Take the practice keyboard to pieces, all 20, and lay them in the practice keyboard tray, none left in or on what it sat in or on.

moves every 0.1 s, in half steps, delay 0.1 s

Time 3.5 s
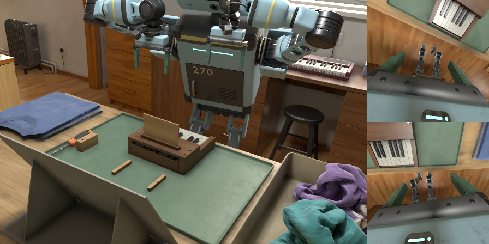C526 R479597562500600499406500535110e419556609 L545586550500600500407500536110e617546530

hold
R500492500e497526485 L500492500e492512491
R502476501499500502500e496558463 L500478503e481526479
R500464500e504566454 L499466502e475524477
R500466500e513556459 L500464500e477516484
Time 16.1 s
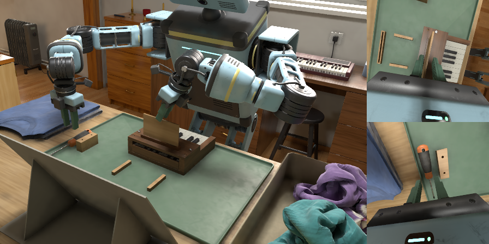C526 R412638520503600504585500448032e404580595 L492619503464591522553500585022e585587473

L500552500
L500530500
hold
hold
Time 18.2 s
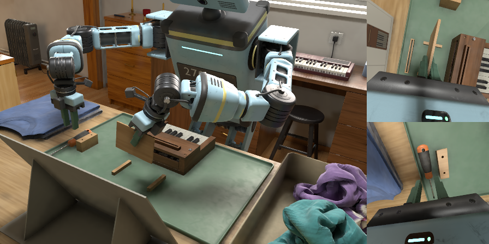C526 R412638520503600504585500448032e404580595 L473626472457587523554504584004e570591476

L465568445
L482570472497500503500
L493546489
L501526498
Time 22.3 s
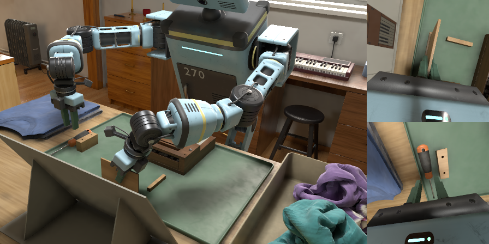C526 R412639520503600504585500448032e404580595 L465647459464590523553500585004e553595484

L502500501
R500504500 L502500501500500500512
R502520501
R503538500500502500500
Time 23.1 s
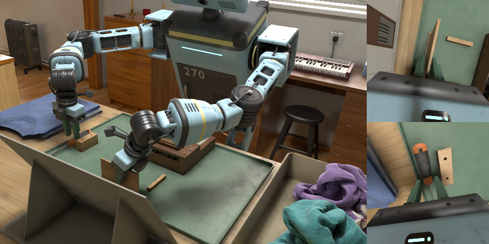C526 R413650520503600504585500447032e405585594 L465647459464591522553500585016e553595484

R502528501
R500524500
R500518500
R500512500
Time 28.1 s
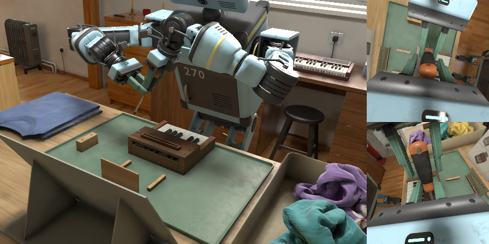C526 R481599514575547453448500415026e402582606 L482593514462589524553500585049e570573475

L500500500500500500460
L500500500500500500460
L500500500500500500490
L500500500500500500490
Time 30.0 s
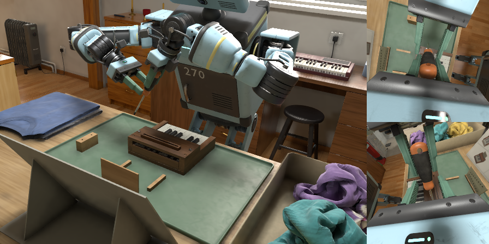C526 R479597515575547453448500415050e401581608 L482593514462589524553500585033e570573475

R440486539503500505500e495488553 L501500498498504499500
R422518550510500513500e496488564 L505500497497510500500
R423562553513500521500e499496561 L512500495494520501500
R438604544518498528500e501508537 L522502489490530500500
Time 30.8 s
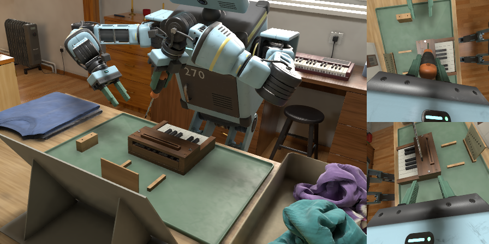C526 R456618530562569462448500415050e400581625 L490594510473593526582508557033e572573474

L544504474480566499500e513494497
R500500500502500501500 L544502474481568498500e513492497
L543502473480568499500e521482497
L543502473480568499500e525470498
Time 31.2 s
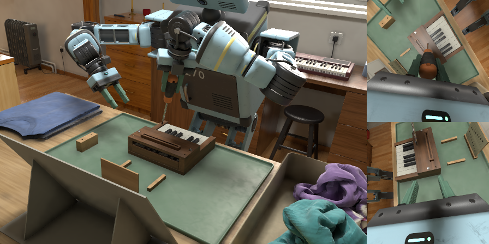C526 R455619530560571463448500415050e400582625 L501595504488597522599512504033e576572474

L543502473480568499500e530462499
L543504473480566499500e534458500
L541504472480566499500e538460501
L538500472481564498500e534462502
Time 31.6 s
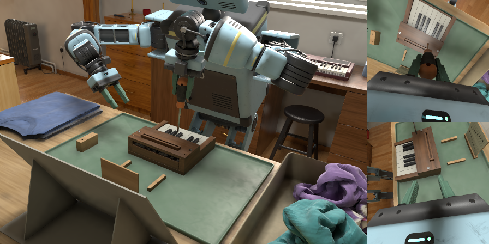C526 R455619530560571463448500415050e400581625 L510596498497599511588508454033e583563474

L534500474483556499500e529472503
L529504480487548500500e526490500
L520512485490534500500
L512528492496518499500
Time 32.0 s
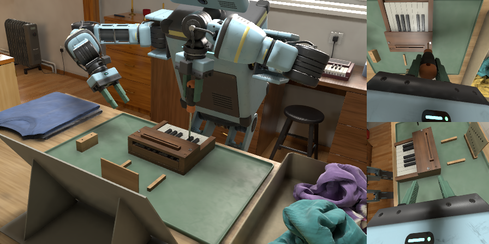C526 R455619530560571463448500415050e400581625 L516596494500600502568501427033e588560474

L504528498498508499500
L500514500
hold
hold
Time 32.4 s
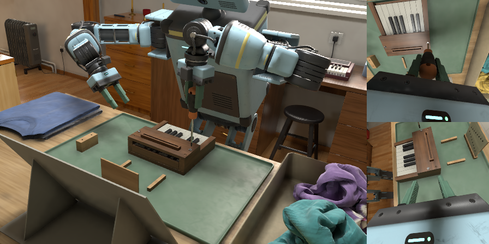C526 R455619530560571463448500415050e400581625 L517601493500600500564500423033e589563473

L500500500
hold
L498506496500498500500
L497510495
L497516497
L498518499499496502500
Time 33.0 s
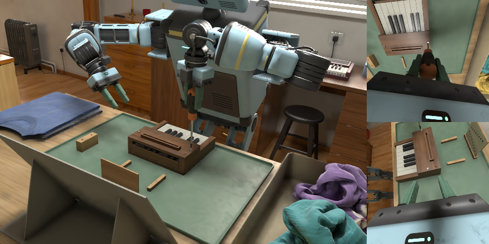C526 R455619530560571463448500415050e400581625 L516602493501600500565500424033e589563473

L500512500500476500500
L501506498500452500500
L504504498500420500500e507492501
L504504498500394500500
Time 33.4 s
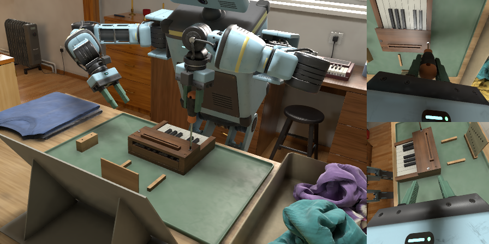C526 R455619530560571463448500415050e400581625 L516604492500600500582500442033e589563473

L506504499500382500500e512486502
L506504499500380500500
L504504501500380500500e512484502
L503504503500380500500
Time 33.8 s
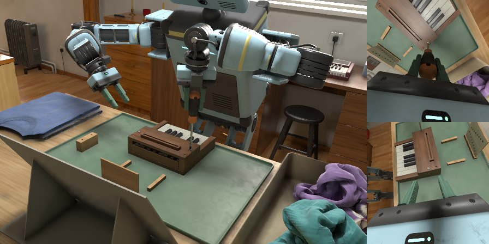C526 R455619530560571463448500415050e400581625 L517604492500600500599500513033e591561474

L505504504500380500500e509480505
L502504504502380501500
L502504504502380501500
L501504506502380501500e501482506
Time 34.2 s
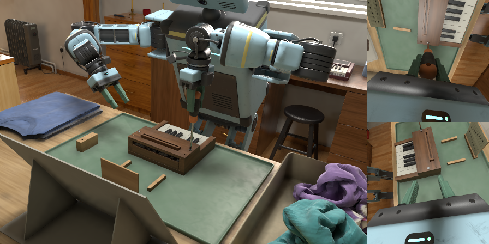C526 R455619530560571463448500415050e400581625 L518604493500600499543500590033e592557475

L499504504502380501500
L498504506502378501500
L496504505502378501500e496478507
L496502505500388500500
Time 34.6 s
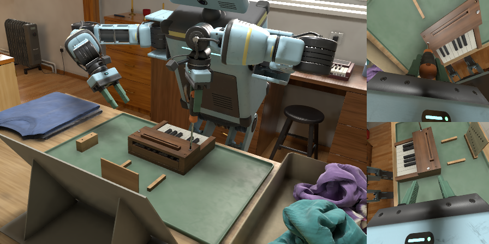C526 R455619530560571463448500415050e400581625 L518604494500600500467500594033e593554476

L497490503502430501500
L497478500502482501500
R500500500 L493468502502542501500
L487470510500586500500e480496502
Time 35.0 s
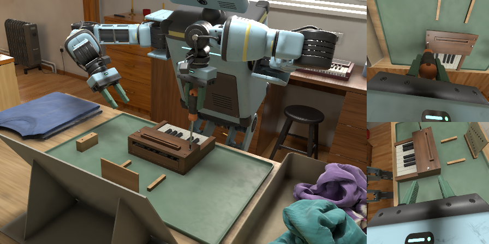C526 R455619530560571463448500415050e400581625 L518602494500600500425500566033e592550477

L473478517498606499500e469500500
L458482523500612500500e450506501
L446488528500612500500e438508503
L438492534499610502500e427510507
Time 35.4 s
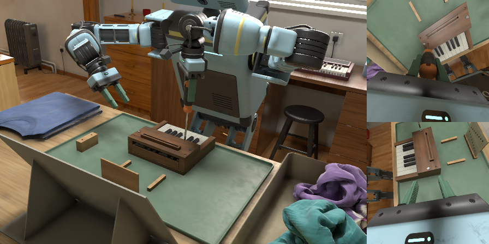C526 R455619530560571463448500415050e400581625 L512596498500600500487500599033e586550477

L430494541499610502500e417512512
L425496544500612500500e412512518
L422502545500612500500e413512524
L421502546499612502500e412510531
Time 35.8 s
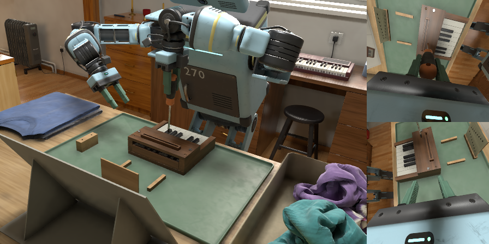C526 R455619530560571463448500415050e400581625 L497595506500600500564500577033e568553479

L425506544499610502500e419516532
L430508541500612500500e425518534
L438510534502612501500e438516532
L446516531502612501500e447522529
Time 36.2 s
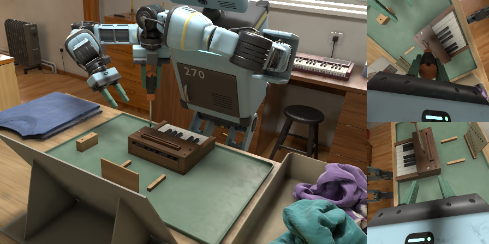C526 R455619530560571463448500415050e400581625 L481596515501600500600499505033e550555486

L461518522500612503500e462520521
L476522517499604502500
L488514508499564502500
L496504502500524500500
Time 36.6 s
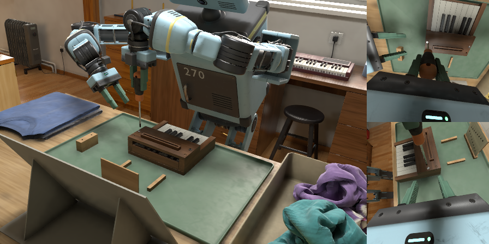C526 R455620530560571463448500415050e400582625 L472600520500600500572500431033e542560491

L500500500
hold
hold
hold
L500506500
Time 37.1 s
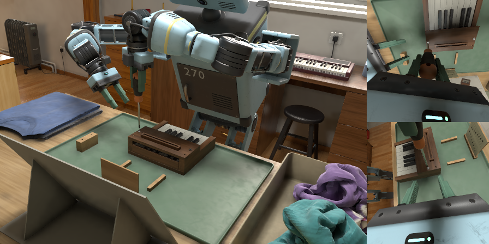C526 R455619530560571463448500415050e400581625 L471601520500600500565500424033e541561491

L500512497
L500516497
L500516500500498500500
L500512500500478500500
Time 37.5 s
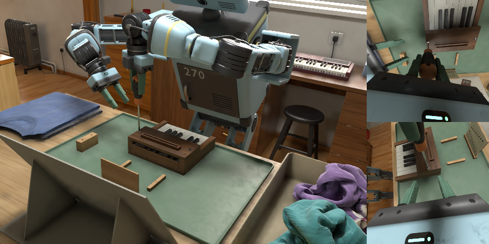C526 R455619530560571463448500415050e400582625 L471603520500600500565500424033e541562491

L503506500500452500500
L504504498502420501500e509492495
L504504498500394500500
L504504498501380498500
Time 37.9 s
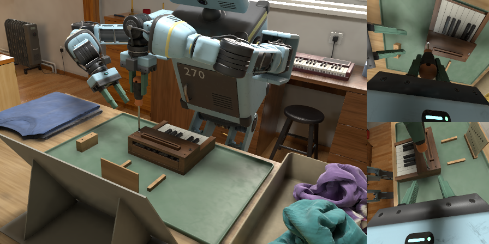C526 R455619530560571463448500415050e400581625 L472604520500600500591500459033e542562490

L504504501500378500500e507488498
L504504501500380500500
L503504503500380500500e504484501
L503504503500380500500
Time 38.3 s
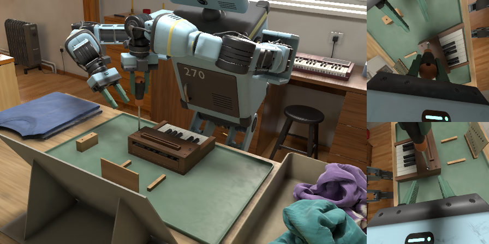C526 R455619530560571463448500415050e400582625 L473604520500600500589500545033e543559490

L502504504500380500500e504484501
L502504504502380501500
L501504506502380501500e505480504
L501504506502380501500
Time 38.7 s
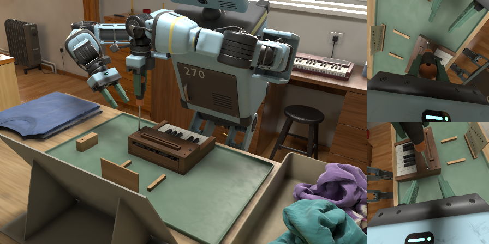C526 R455619530560571463448500415050e400581625 L474604521500600500521500598033e544556490

L498504506500380500500
L496504505503380500500e502480507
L496500505502388501500
L497490503502430501500
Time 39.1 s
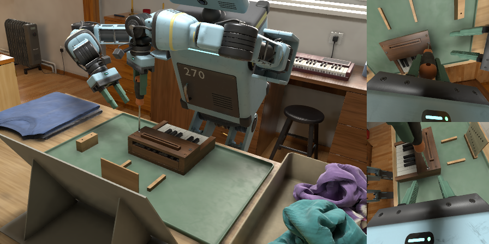C526 R455620530560571463448500415050e400581625 L473604521500600500438500579033e544551492

L499480502500474500500
L500480500
L500492500500500500500
hold
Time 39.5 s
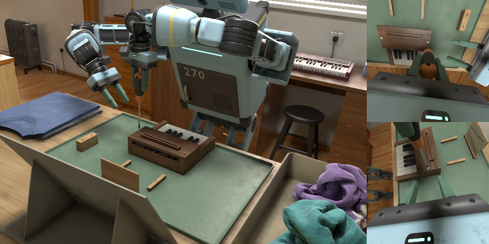C526 R455619530560571463448500415050e400582625 L473601522500600500423500564033e544548493

L500500500
hold
R504496498498500499500 L504496498500506500500
R508490494497500497500 L507494495500514500500
R515484489497500495500 L510492490500526500500
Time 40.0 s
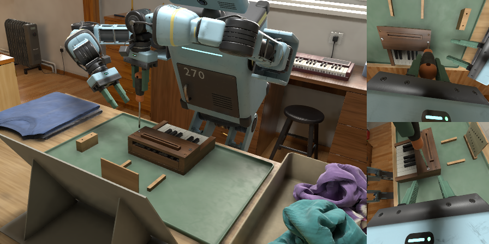C526 R456619530561570463448500415050e400582625 L474600522500600500425500566033e545548493

R520478485497500495497 L516488487500538500500
R527470483495500491500 L524482483500550500500e521494487
R532464480493500489500 L531480479500562500500
R535460477492500488500 L533480475501574506500
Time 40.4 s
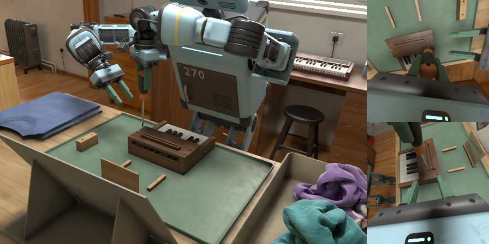C526 R461613527565565460448500415047e400581622 L478597518500600500450500586033e548548490

R537458474492500488500 L534484471501582514500
R538456472492500488500 L530490473503580528500
R538456472493500486497 L526498478507574542500e590546447
R536458475493500486500 L522502482508564543500e591550453
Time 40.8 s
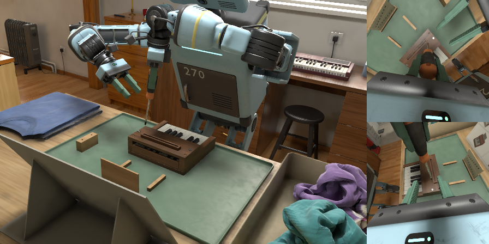C526 R469604521570557457448500415047e400581617 L484595513485599505506496600033e560553482

R531462479492500488500e501496480 L517500486508556538500
R524468483492500491500 L513500490506546531500
R520474485495500493500 L511498493505534525500
R516488490498500496500 L509504495504524517500
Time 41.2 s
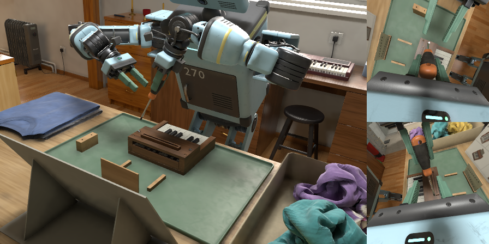C526 R475596517574549454448500415044e401580612 L488595510464591520544498590033e577563475

R511488493498500496500 L505500497502514510500
L501500498502506504500
R500498500498500499500
L500500500500500500500
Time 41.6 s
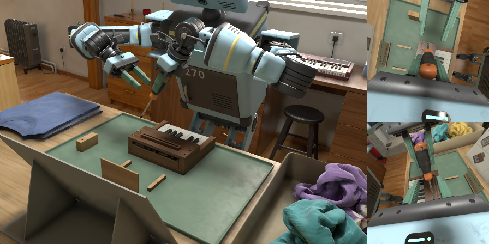C526 R477594516575547454448500415044e401580609 L489595510460588525553500585033e581568473

hold
R504502498
R519510490
R536520478500498503500
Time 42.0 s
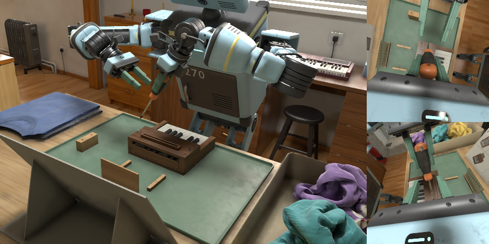C526 R478595516575547454448500415044e401581609 L489595510460588525553500585033e581568473

R540522476
R532518480
R526516485e506498474
R521514487e505496478
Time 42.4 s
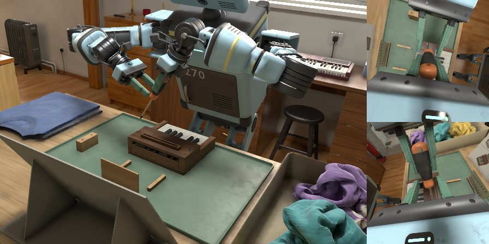C526 R486600511575548455449499414044e403581600 L489595510460588525553500585033e581568473

R514508493
R505502497
hold
R500500500500500500460
R499500502500500500460
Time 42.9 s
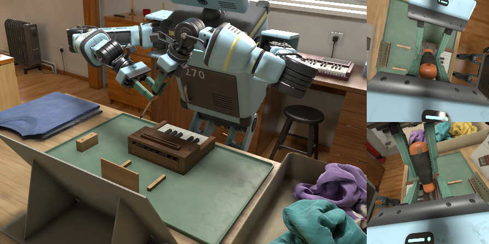C526 R488601510575548455449499414044e403581598 L489595510460588525553500585033e581568473

R500500500500500500460
R500500500500500500470
hold
hold
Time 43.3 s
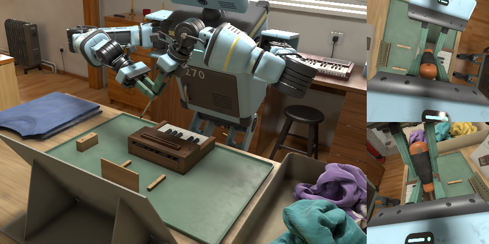C526 R488601510575548455449499414026e403581599 L489595510460588525553500585033e581568473

L500500500500500500515
hold
hold
hold
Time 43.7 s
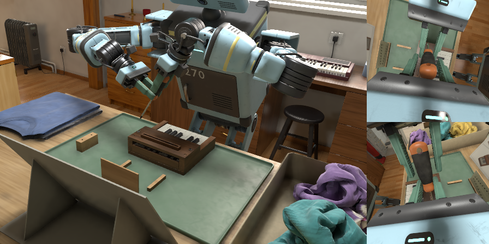C526 R488601510575548455449499414026e403581599 L489595510460588525553500585048e581568473

L504490498
L511474493
L521450487
L533426478
R494502501499498502500 L547436471497508497500
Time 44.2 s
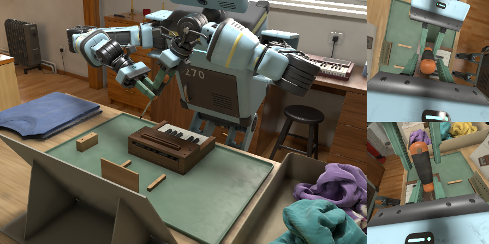C526 R488601510575548455449499414026e403581599 L492589508460588525552500585048e583566473

R485506503498492506500 L558482465492518494500
R469512506497482513500 L555526465485530490500
R454516509496474520500 L540550476477546487500e507512498
R436524512494464529500 L530564483470560480500e484504500
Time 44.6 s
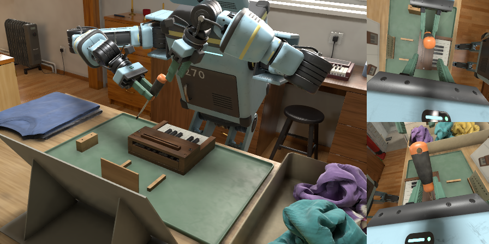C526 R483602510576552460457494410026e403583599 L504585501469592523566504575048e590565473

R418530515491454536500 L528576484465570476500
R407536519493448541500 L531586481462580477496
R401536520493446543500e505482478 L532594480462588479500
R398534517492444545500e505476478 L528598482472592487486
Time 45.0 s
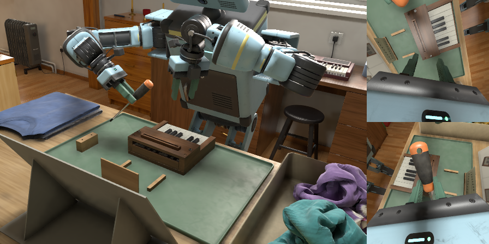C526 R468608513571567479487482402026e404582597 L509600498491599511593505536047e586567473

R396534516490444546500e506480477 L523600485487590494500
R394536516490442546500e507482479 L519596487496584499491
R393534513490444546500e506482484 L515584491497572500500
R390534513490444546500e502484494 L512570495500560500495
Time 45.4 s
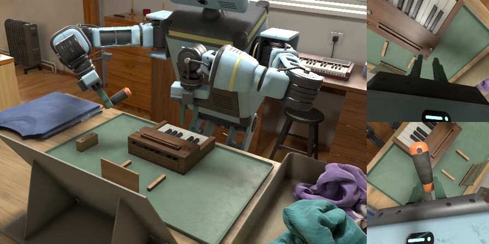C526 R443617517546589500540479411026e405577592 L515623494500600500593500464024e588579472

R390534513492444545500e501486496 L508556496500548500500
R397540511493448543500 L507542495500536500500
R408550507491454539500 L505526497500524500500
R431570505493464531500 L504514498500514500500
